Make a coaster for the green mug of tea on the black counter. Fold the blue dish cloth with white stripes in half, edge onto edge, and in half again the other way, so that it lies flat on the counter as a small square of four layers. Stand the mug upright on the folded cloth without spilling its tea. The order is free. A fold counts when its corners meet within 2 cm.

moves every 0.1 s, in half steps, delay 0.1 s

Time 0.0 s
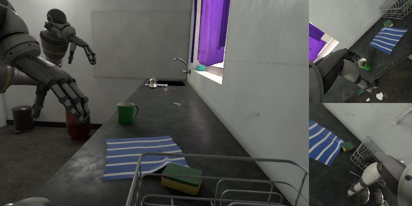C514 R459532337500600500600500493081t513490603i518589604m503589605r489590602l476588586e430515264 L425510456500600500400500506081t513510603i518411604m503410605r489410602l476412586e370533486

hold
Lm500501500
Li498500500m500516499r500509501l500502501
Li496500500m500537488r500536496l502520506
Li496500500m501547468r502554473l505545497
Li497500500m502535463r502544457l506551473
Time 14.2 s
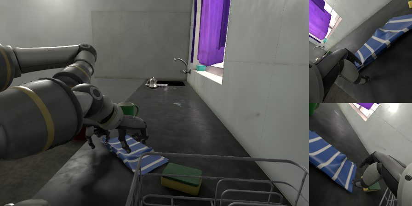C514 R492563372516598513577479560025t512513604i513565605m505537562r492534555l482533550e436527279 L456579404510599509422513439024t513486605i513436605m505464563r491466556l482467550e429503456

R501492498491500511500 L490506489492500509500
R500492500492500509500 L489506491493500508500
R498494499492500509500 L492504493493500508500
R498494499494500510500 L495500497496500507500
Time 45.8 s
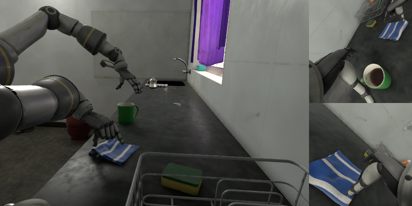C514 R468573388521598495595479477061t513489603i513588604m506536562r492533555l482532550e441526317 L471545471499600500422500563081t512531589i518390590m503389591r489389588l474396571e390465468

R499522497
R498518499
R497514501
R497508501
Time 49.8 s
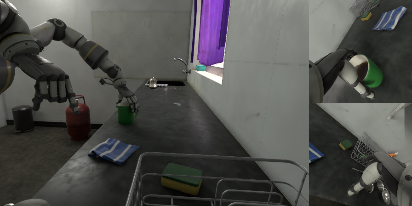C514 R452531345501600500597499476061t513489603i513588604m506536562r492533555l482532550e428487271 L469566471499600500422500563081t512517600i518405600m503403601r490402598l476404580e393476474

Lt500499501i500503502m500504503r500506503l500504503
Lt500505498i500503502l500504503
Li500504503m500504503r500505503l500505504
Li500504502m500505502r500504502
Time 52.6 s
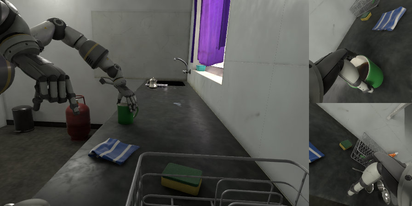C514 R453531345500600500597499476061t513489603i513588604m506536562r492533555l482532550e428487271 L469564470499600500422499563081t513510603i518412605m503421606r490421602l477420590e392475473

L501454494t498481502i498518504m501513499
L500450493t498480502i499517502m501520497r500501500l500501501
L501456494t499471504i499517499m501521497r500504500l500504502
L500468496i500515499r500508500l500507502
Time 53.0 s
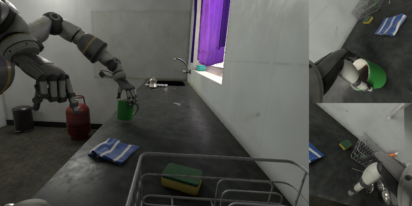C514 R453531345501600500597499476061t513489603i513588604m506536562r492533555l482532550e428487271 L470555469499600500422500563072t513509603i517425607m503423606r490422602l477421590e390469470

L499484497i500510499r500508500l500507501
L500492500t498471503r500504500
hold
hold
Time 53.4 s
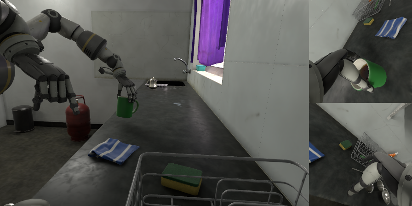C514 R453531345501600500597499476061t513489603i513588604m506536562r492533555l482532550e428487271 L470553469499600500422499563073t513509604i518424606m503422606r489424602l477428591e390468470

hold
hold
Lt497473503i499511500m501523496r500505500
hold
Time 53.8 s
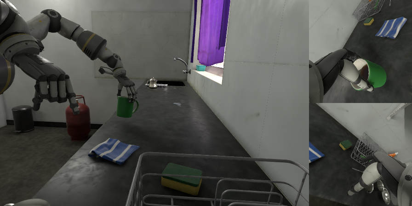C514 R453531345501600500597499476061t513489603i513588604m506536562r492533555l482532550e428487271 L470553469499600500422499563073t513508604i518424606m503423606r489424602l477428591e390468470

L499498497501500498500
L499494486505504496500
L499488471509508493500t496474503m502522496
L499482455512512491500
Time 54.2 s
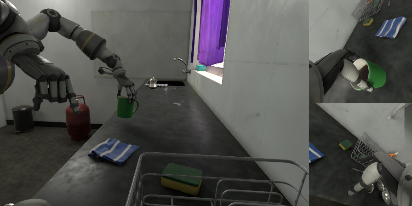C514 R453531345501600500597499476061t513489603i513588604m506536562r492533555l482532550e428487271 L470552466502600503424499565073t513509604i518425606m503423606r489424602l477428591e389466469

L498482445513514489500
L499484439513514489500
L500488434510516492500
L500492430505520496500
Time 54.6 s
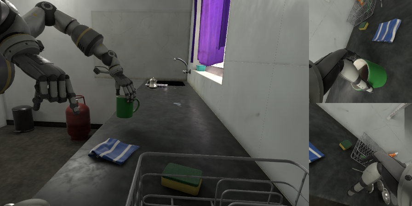C514 R453531345501600500597499476061t513489603i513588604m506536562r492533555l482532550e428487271 L470549453510599512431498573073t512509604i518425606m503423606r489424602l477428591e388461464

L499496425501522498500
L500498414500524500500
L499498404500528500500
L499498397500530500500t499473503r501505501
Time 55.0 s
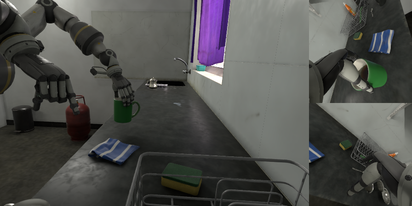C514 R453531345501600500597499476061t513489603i513588604m506536562r492533555l482532550e428487271 L470549435512599510446498584073t512509604i518425606m504423606r489424602l477428591e393459461

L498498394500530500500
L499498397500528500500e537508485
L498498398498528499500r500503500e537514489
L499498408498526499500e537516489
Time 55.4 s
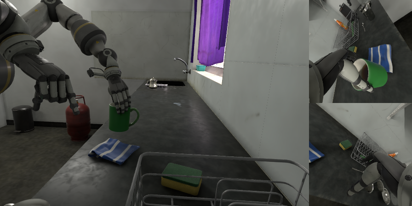C514 R453531345501600500597499476061t513489603i513588604m506536562r492533555l482532550e428486271 L471550412514599507466498594072t513509604i518425606m504423606r490424603l477428591e401460456

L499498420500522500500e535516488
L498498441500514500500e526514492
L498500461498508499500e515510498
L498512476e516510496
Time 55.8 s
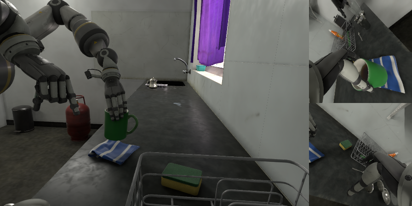C514 R453531345501600500597499476061t513489603i513588604m506536562r492533555l482532550e428487271 L471550399515599506477498597072t513509604i518425606m504423606r490424603l477428591e408463454

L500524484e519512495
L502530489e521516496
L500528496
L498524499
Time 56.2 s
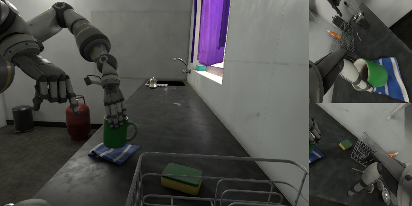C514 R453531345500600500597499476061t513489603i513588604m506536562r492533555l482532550e428487271 L471556396515599505478498597072t513509604i518425606m504423606r490424603l477428591e412466454

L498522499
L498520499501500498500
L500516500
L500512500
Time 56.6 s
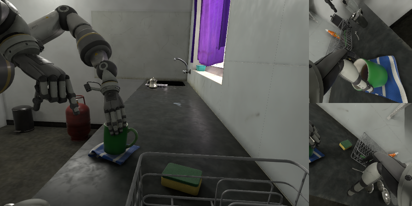C514 R453531345501600500597499476061t513489603i513588604m506536562r492533555l482533550e428487271 L471561396516599505477498597072t513509604i518425606m504423606r490424603l477428591e414468454

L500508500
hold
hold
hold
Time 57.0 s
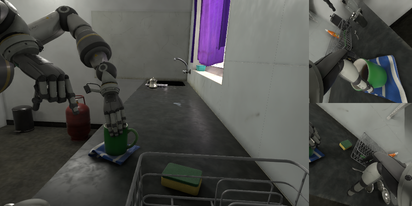C514 R452531345501600500597499476061t513489603i513588604m506536562r492533555l482532550e428487271 L471562396516599505477498597072t512509604i518425606m504423606r490424603l477428591e415468454

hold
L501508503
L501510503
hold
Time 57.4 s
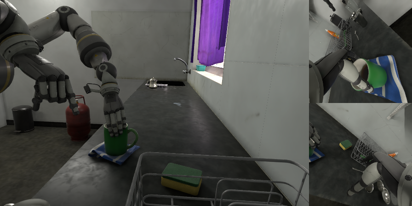C514 R452531345501600500597499476061t513489603i513588604m506536562r492533555l482532550e428487271 L471562396516599505477499597072t512509603i518425606m504423606r490424603l477428591e415469454

L502512501t500479504i499507500m500513499
Lt500493502i500502500m500505500r500501500
Lt500499500i500499500m500499500r500499500
Lt500499500l500499500
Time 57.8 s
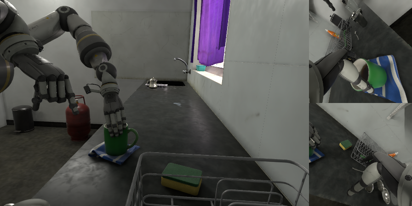C514 R452531345501600500597499476061t513489603i513588604m506536562r492533555l482532550e428487271 L471562396516599505477498597076t513512602i518425606m503423606r490424602l477428591e415469454

Li500499500m500499500r500498500l500498500
L499506502t500499500i500499500m500499500r500498500l500498500
Lt499503498i500497500m500497500r500497500l500497500
Lt500507496i500490499m500491500r500492500l501496499
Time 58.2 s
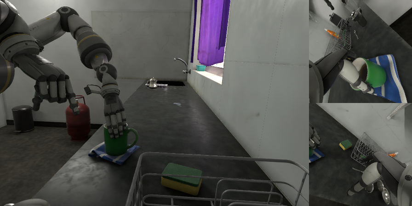C514 R452531345501600500597499476061t513489603i513588604m506536562r492533555l482532550e428487271 L471563396516599506477498597080t513513602i518422606m503420606r489422603l476425591e415469454

Lt499511493i500483495m500484497r500485498l501492497
Lt501512492i500484493m500485494r500482494l500486493
Lt497508495i499491495m500490494l499484491
Lt500503498i500491494m500493495r500492495l500488493
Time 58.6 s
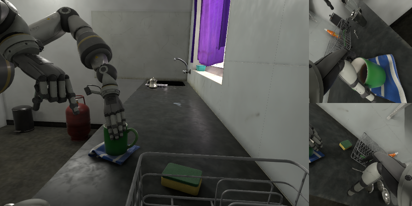C514 R452531345501600500597499476061t513489603i513588604m506536562r492533555l482532550e428486271 L471563396516599505477498597081t512526594i518407602m503404601r489403598l476411585e415469454

Lt500499500i500495496r500495497l500491493
Lt502498501i500495496l500496497
Li500495496l500497497
Lt500498502i500495496l500498498
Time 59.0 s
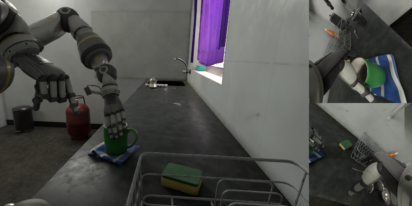C514 R452531345501600500597499476061t513489603i513588604m506536562r492533555l482532550e428486271 L471563396516599505477498597081t513525595i517403601m503399599r489399595l476403579e415469454

L500496500t500497502i500496497
L500478500i500497497
L500458500i500497497
L501444498i501497497
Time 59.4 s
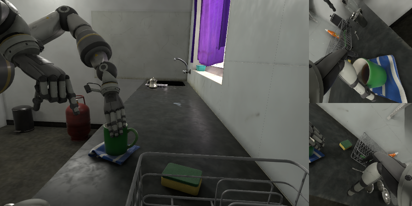C514 R453531345501600500597499476061t513489603i513588604m506536562r492533555l482532550e428487271 L471559396516599505477498597081t513522597i517402600m503399599r489398595l476402578e413466454

L499440497i501497497e471474501
L501442498i500497497e472482509
L501450503i500497497e476492513
L499462509499498502500i500497497e479498515
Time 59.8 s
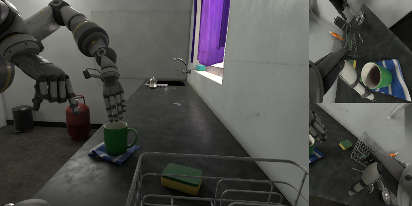C514 R453531345501600500597499476061t513489603i513588604m506536562r492533555l482532550e428487271 L471546396516599505477498597081t513522597i517402600m503399599r489398595l476402578e407462455

L498476520498494503500i500497497e479502520
L501482545497486505500i500497497e470502526
L501484568497478505500i500497497e460502532
L499486588496474507500i500497497
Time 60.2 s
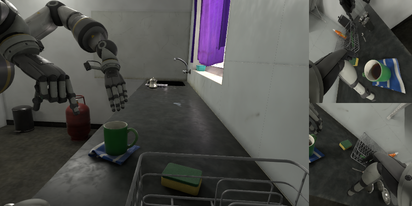C514 R452531345501600500597499476061t513489603i513588604m506536562r492533555l482532550e428486271 L471542405512599505468499595081t513522597i517402600m503399599r489398595l476402578e400463460

L500488598495472509500i501497497
L499490602496470511500i501497497
L499492602497470510500i500497497
L500492598495470509500i500497497
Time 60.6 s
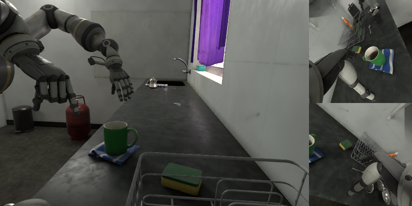C514 R453531345501600500597499476061t513489603i513588604m506536562r492533555l482532550e428486271 L470539427505600503448500585081t513522597i518402600m503399599r489398595l476402578e390465468

R500500500 L499494591495472509500i500497497
L500496570499480506500i500497497
L499498544500488504500i500497497
L499498521501494503500i500497497
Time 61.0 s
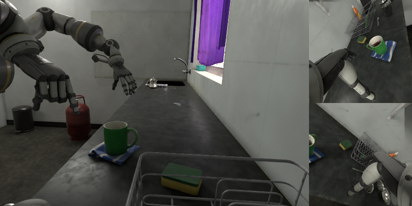C514 R453531345501600500597499476061t513489603i513588604m506536562r492533555l482532550e428486271 L469538442500600500435500576081t513522597i517402600m503399599r489398595l476402577e385466470

Li501497497
L502500501i501497497
L500500500500500500500i500497497
L500500500i500497497
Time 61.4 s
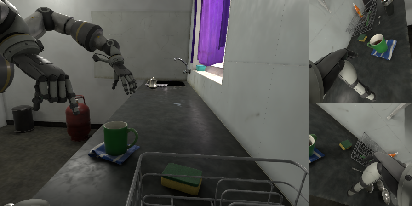C514 R453531345501600500597499476061t513489603i513588604m506536562r492533555l482532550e428486271 L469538443499600500434499575081t513522597i518402600m503399599r489398595l476402578e385466470

Li500497497
Li500497497
Li500497497
Li500497497
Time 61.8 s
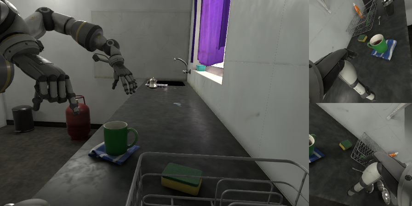C514 R453531345501600500597499476061t513489603i513588604m506536562r492533555l482532550e428486271 L469538443499600500434499575081t513522597i517402600m503399599r489398595l476402578e385466470

Li500497497
Li501497497
Li501497497
Li500497497
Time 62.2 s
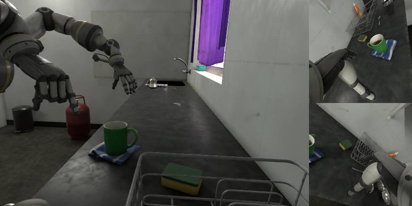C514 R453531345501600500597499476061t513489603i513588604m506536562r492533555l482532550e428486271 L469538443499600500434499575081t513522597i518402600m503399599r489398595l476402578e385466470

Li500497497
Li500497497
Li500497497
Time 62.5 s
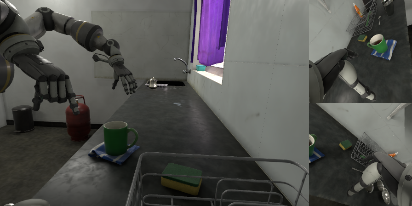C514 R453531345501600500597499476061t513489603i513588604m506536562r492533555l482532550e428486271 L469538443499600500434499575081t513522597i517402600m503399599r489398595l476402577e385466470

Li500497497
Li500497497
Li500497497
Li501497497
Li501497497
Li500497497
Li500497497
Li500497497
Li500497497
Li500497497
Li500497497
Li500497497
Li501497497
Li501497497
Li501497497
Li500497497
Li500497497
Li500497497
done
